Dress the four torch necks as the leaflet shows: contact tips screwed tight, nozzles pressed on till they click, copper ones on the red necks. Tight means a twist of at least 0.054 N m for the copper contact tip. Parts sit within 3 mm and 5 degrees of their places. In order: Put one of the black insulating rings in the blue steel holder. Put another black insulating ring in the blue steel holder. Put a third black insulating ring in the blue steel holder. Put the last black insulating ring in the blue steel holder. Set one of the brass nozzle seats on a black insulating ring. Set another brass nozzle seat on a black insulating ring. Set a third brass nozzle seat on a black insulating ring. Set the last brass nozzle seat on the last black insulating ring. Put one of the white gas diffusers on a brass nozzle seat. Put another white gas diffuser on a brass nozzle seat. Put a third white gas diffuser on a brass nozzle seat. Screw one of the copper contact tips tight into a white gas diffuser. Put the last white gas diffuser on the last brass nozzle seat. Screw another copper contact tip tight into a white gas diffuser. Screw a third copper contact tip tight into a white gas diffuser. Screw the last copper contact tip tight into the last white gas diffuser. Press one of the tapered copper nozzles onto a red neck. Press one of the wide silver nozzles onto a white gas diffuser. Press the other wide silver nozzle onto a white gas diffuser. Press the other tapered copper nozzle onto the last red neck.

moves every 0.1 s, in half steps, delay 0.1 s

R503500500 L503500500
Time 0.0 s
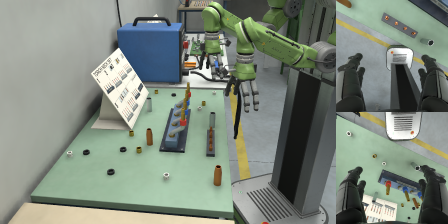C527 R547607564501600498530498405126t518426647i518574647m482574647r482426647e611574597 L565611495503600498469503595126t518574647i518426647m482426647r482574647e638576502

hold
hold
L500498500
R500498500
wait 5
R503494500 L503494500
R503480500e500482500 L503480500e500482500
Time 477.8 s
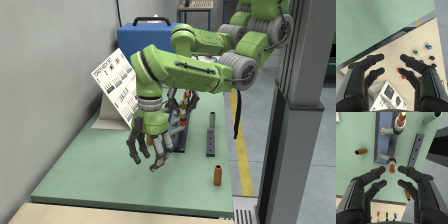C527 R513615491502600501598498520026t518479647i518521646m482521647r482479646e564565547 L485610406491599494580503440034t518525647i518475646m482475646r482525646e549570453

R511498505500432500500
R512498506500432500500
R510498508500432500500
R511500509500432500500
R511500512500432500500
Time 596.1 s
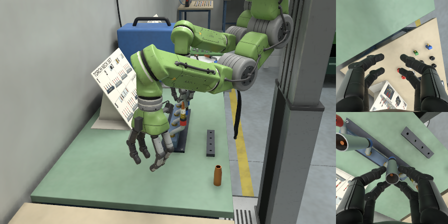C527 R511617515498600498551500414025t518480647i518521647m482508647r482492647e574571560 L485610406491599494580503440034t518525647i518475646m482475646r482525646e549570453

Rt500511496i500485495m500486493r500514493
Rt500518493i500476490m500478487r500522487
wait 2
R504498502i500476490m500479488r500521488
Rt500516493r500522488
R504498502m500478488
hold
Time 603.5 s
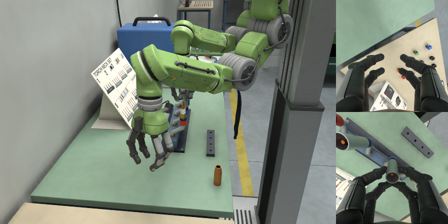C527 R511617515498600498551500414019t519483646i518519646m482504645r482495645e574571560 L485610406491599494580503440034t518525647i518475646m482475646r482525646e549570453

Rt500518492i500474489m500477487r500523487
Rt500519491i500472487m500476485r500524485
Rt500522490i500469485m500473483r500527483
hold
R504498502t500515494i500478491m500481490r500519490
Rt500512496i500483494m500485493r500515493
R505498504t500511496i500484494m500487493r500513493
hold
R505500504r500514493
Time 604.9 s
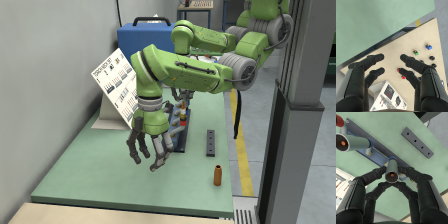C527 R511617515498600498551500414020t519483646i518519646m482505645r482494645e574571560 L485610406491599494580503440034t518525647i518475646m482475646r482525646e549570453

R504506502t500521490i500471486m500474484r500526484
Rt500523489i500468484m500471481r500529482
Rt500524488i500467483m500470480r500530480
hold
hold
R503506500
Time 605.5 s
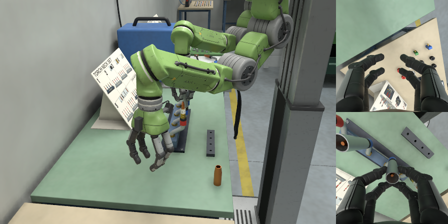C527 R511617515498600498551500414019t519484646i518519645m482505645r482495645e574571560 L485610406491599494580503440034t518525647i518475646m482475646r482525646e549570453

R503508500
R504510502
R504512502
R501512502
R501510502
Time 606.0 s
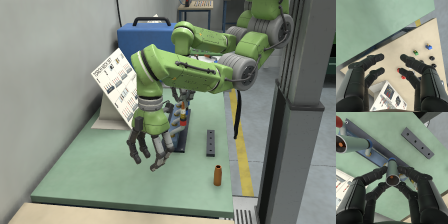C527 R512618515498600499551500414017t519484645i518518645m482505645r482495645e574571560 L485610407491599494580503440034t518525647i518475646m482475646r482525646e549570453

R501510502
R500510503
R500510503
R501512502
hold
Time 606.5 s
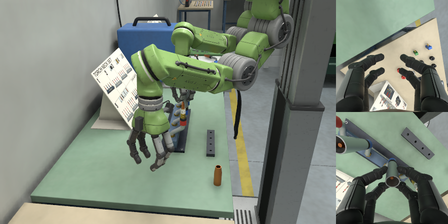C527 R512618515499600498551499414016t519485645i518517644m482505645r482495645e575571560 L485610407491599494580503440034t518525647i518475646m482475646r482525646e549570453

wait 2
R500506500
R500502500
R500500500
R501498502t499517493i500476490m500476486r500523486
Rt500506498i500491497m500491496r500508496
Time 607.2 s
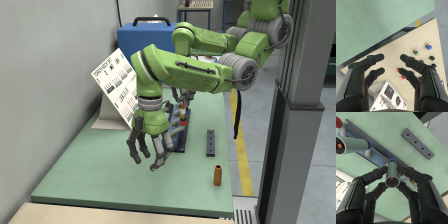C527 R512618516499600499551499414016t519485645i518517645m482505645r482495645e575571560 L485610407491599494580503440034t518525647i518475646m482475646r482525646e549570453

Rt500499500i500500501m500501500r500499500
Rt500499500i500501500m500501500r500499500
Rt500499500i500501500m500502500r500499500
Rt500498499i500502499m500502499r500499499
Rt500494500i500506500m500507500r500493500
Rt500489501i500512501m500516501r500483501
Rt500492501i500510501m500517501
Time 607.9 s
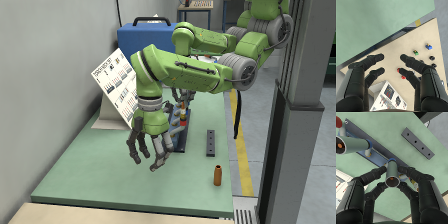C527 R512618515498600498551500414027t519479645i518522645m482510645r482489645e575571561 L485610406491599494580503440034t518525647i518475646m482475646r482525646e549570453

Rt499497501i500505501r500488501
Ri500500501
R500496500i500497500r500497500
R496490498i500496500
R496484498i500497500
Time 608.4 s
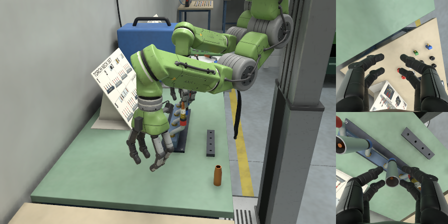C527 R511618515498600498551500414038t518474647i518528646m482525646r482475646e574571560 L485610406491599494580503440034t518525647i518475646m482475646r482525646e549570453

R498478497
R499474498
R501472502
R504472502
R504472502
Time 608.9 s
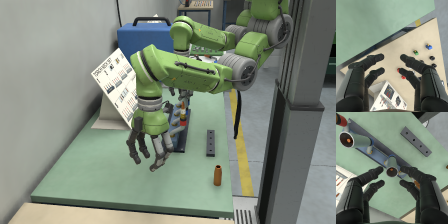C527 R511611515498600498551500414036t518474647i518526646m482526646r482474646e573568559 L485610406491599494580503440034t518525647i518475646m482475646r482525646e549570453

R504476502
R502482503
R501486502
R501490502
R503494500
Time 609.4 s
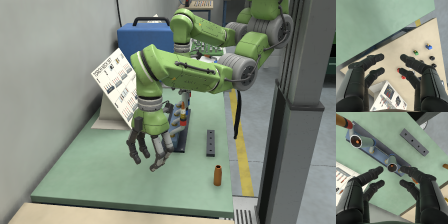C527 R511606515498600498551500414036t518474647i518526646m482526646r482474646e572566559 L485610406491599494580503440034t518525647i518475646m482475646r482525646e549570453

hold
hold
Rt500503500i500498500m500498500r500502500
Rt500509500i500492500m500493500r500508500
Rt500512500i500489500m500489500r500511500
Rt500512500i500488500m500489500r500511500
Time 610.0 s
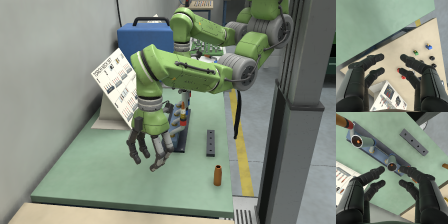C527 R511606515498600498551500414023t518481647i518520646m482520646r482480646e572566559 L485610406491599494580503440034t518525647i518475646m482475646r482525646e549570453

Rt500505500i500494500m500491500r500506500
Rt500504500i500495500m500496500r500505500
Ri500499500m500499500r500501500
Rt500508497i500490496m500492496r500510496
Rt500501500i500498500m500499500r500502500
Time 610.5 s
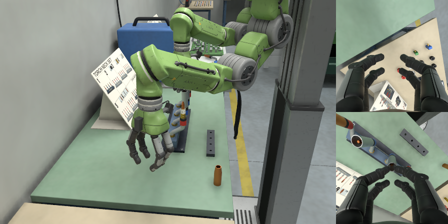C527 R511606515498600498551500414006t518490646i518512646m482512646r482488646e572566559 L485610406491599494580503440034t518525647i518475646m482475646r482525646e549570453

Rt500505498i500493498m500494498r500507498
Rt500508496i500488495m500488495r500512495
Rt500497501i500502501m500502502r500498501
hold
hold
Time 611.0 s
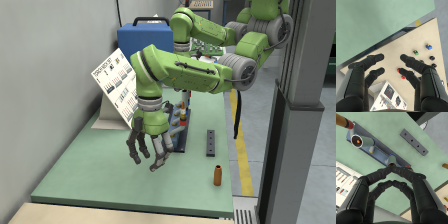C527 R511606515498600498551500414001t518491646i518508645m482509646r482491645e572566559 L485610406491599494580503440034t518525647i518475646m482475646r482525646e549570453

R503500500m500502501
R503502500
R501504502
hold
R504502502
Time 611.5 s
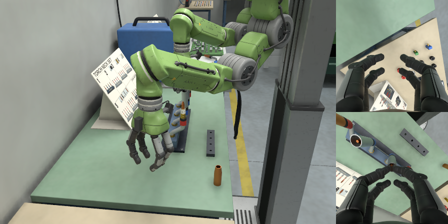C527 R511607514498600498551500414005t518489647i518511646m482511647r482489646e572566559 L485610406491599494580503440034t518525647i518475646m482475646r482525646e549570453

R504502502
R504502502
R504502502
R502504503
Ri500501501
R503504505
R505506504i500502501
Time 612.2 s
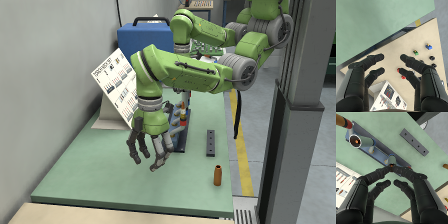C527 R511607515498600498551500414004t518489646i518510646m482511647r482489646e573567559 L485610406491599494580503440034t518525647i518475646m482475646r482525646e549570453

R505506504t501500500i500503502
R505506504
R505506504
Ri500504502
hold
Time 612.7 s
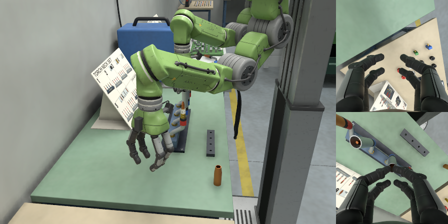C527 R511607515498600498551500414003t519490646i518510646m482511647r482489646e573567559 L485610406491599494580503440034t518525647i518475646m482475646r482525646e549570453

Rt500498501
Ri500504502
R502506503
Ri500505502
R503508505t500497502
R502510506
hold
R502512503t500496502i500506502
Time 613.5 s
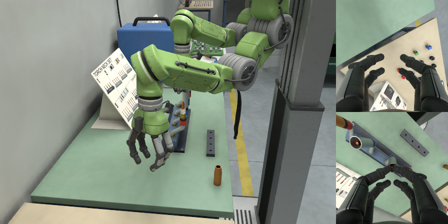C527 R511608515498600498551499414003t519491646i518510647m482511647r482489646e573567559 L485610406491599494580503440034t518525647i518475646m482475646r482525646e549570453

hold
R501510502
Rt499495502
hold
Ri500507502
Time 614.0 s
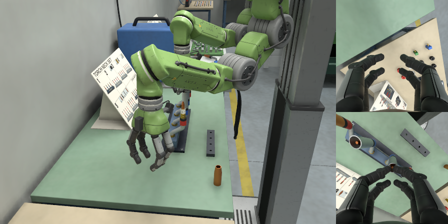C527 R511608515498600499551500414004t518490646i518510646m482511647r482489646e573567559 L485610407491599494580503440034t518525647i518475646m482475646r482525646e549570453

Rt499494502
hold
R504506502
R504502502
R504498499t500494502i500508503
R503494498
R504492499t501501499
R504492499t501501498i500508501m500503500r500497500
Rt500496499i500511500m500509500r500491501
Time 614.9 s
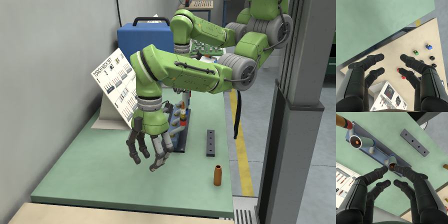C527 R511607515498600499551500414015t518485648i518516649m482511647r482489646e573567559 L485610406491599494580503440034t518525647i518475646m482475646r482525646e549570453

Rt500489499i500510498m500514500r500486500
Rt500487500i500509498m500515500r500485500
Ri500505499r500490500
Rt500496500
hold
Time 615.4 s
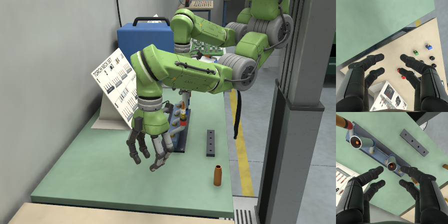C527 R511607515498600498551500414039t519472647i518528647m482527647r482473647e573567559 L485610406491599494580503440034t518525647i518475646m482475646r482525646e549570453

hold
hold
R501502502
R501506502
R502508503
R502512503
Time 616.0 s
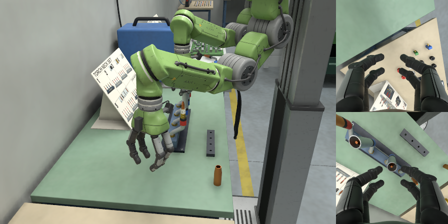C527 R511608515498600498551500414039t518472647i518528647m482528647r482473647e573567559 L485610406491599494580503440034t518525647i518475646m482475646r482525646e549570453

R502514503
R504514502
R504516499
R503514498
R503512500
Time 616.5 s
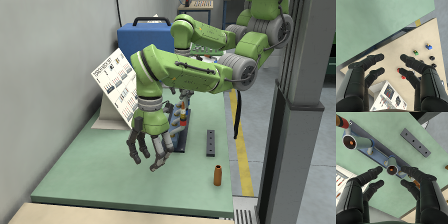C527 R511612515498600499551500414039t518472647i518528647m482528647r482473647e573569559 L485610406491599494580503440034t518525647i518475646m482475646r482525646e549570453

R502508503
R505504504
R504502502
R504502502
hold
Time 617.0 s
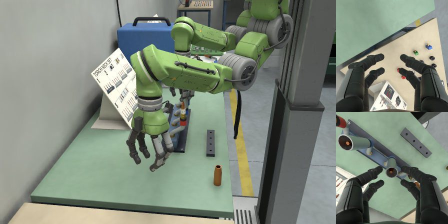C527 R511614515498600498551500414039t518472647i518528647m482528647r482473647e574570560 L485610406491599494580503440034t518525647i518475646m482475646r482525646e549570453

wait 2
R501498502
R500498503t500503500i500497500m500497500r500503500
Rt500505500i500494500m500495500r500505500
Rt500505500m500495500r500505500
Rt500505500i500494500m500495500r500505500
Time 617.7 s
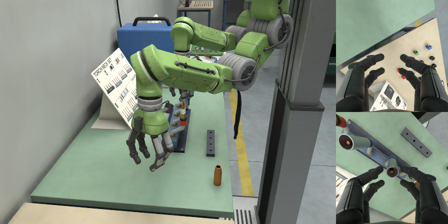C527 R511614515498600498551500414033t518476647i518525647m482525647r482476647e574570560 L485610406491599494580503440034t518525647i518475646m482475646r482525646e549570453

Rt500505500i500494500m500495500r500505500
Rt500505500i500494500m500495500r500505500
Rt500505500i500499500m500495500r500505500
Rt500500499m500495500r500505500
Rm500495500r500505500
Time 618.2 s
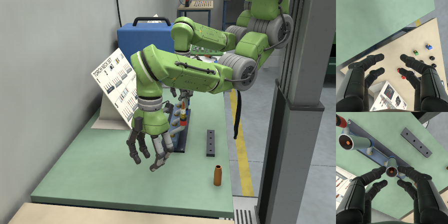C527 R511614515498600498551500414023t518481647i518521647m482518647r482482647e574570560 L485610406491599494580503440034t518525647i518475646m482475646r482525646e549570453

Rt500499500m500495500r500505500
Rm500494500r500505500
Rt500499500m500494500r500505500
Rm500494500r500505500
Rm500494500r500505500
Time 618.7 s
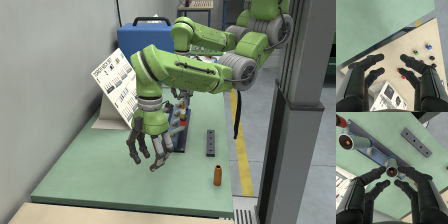C527 R511614515498600498551500414025t518480647i518521647m482511647r482489647e574570560 L485610406491599494580503440034t518525647i518475646m482475646r482525646e549570453

Rm500494500r500505500
Rt500503499i500494498m500496498r500504498
Rt500508497i500486495m500489494r500511494
Rt500513496i500479492m500483490r500517490
R501498502t500513495i500479492m500482490r500518490
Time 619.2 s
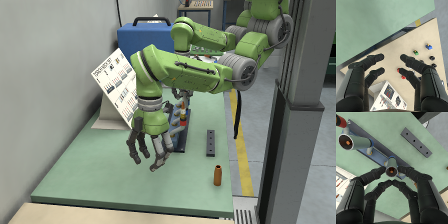C527 R511614515498600498551500414021t518481646i518519646m482506646r482494646e574570560 L485610406491599494580503440034t518525647i518475646m482475646r482525646e549570453

R501496502
R501494502
R501494502
R501494502
hold
hold
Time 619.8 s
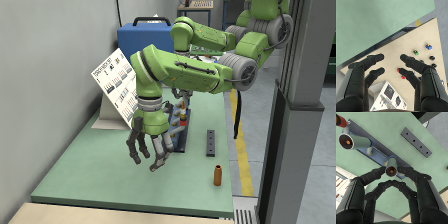C527 R511614515498600498551500414020t518481646i518518647m482505646r482494645e574570560 L485610406491599494580503440034t518525647i518475646m482475646r482525646e549570453

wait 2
R502498503t500510497i500485495m500487494r500513494
Rt500503499i500495498m500495498r500505498
Rt500499500i500501500m500501500r500499500
Rt500499500i500501500m500501500r500499500
Rt500498500i500501500m500502500r500498500
Rt500497500i500502500m500502500r500498500
Rt500494500i500505500m500507500r500493500
Rt500489500i500510499m500518500r500481500
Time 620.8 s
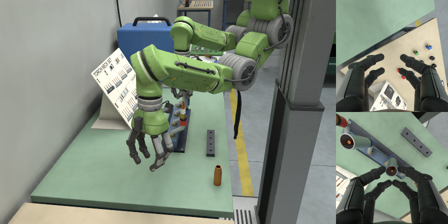C527 R511613515498600498551500414027t518478646i518521647m482508646r482491646e574570560 L485610406491599494580503440034t518525647i518475646m482475646r482525646e549570453

Rt500490500m500520500r500480500
Rt500494500m500516500
R503500500t500499500i500502500m500509500r500492500
Rt500502500
hold
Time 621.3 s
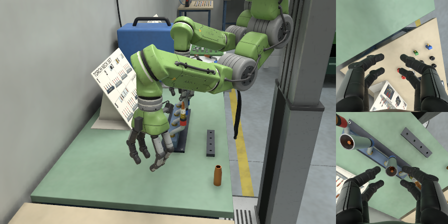C527 R511613515498600498551500414046t518468646i518530646m482529646r482471646e573570560 L485610406491599494580503440034t518525647i518475646m482475646r482525646e549570453

hold
hold
R503490500 L508498504
R503480500 L515500507500498500500
R503474500 L518502509500496500500
R503470500 L521504512500496500500
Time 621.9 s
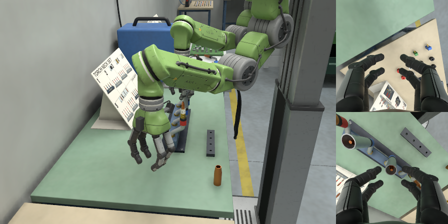C527 R511611515498600498551500414044t518470646i518530646m482530646r482470646e573568559 L486610407491599494581503441034t518525647i518475646m482475646r482525646e550571454

R502466503 L522504511500496500500
R500462507 L524506513500494500500t500503500i500497500m500497500r500503500
R499466516e501474502 L526506516502492499500t500506500i500494500m500494500r500506500
R497472524 L530508518502492499500
R497482538498502501500 L531508517502490499500
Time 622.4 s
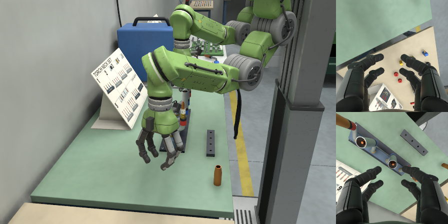C527 R510602517498600498551499414044t518470646i518530646m482530646r482470646e573563560 L492612411492600494584503446042t518529647i518471646m482472646r482528646e556572458

R495492549498506501500t500497500i500503500m500503500r500496500 L534512518502488499500
R492496555500508503500 L535514519502488499500
R491498553500508503500 L538514523502486499500
R492498555500508503500 L539514521502484499500
R492498555500508503500 L541512520503484498500
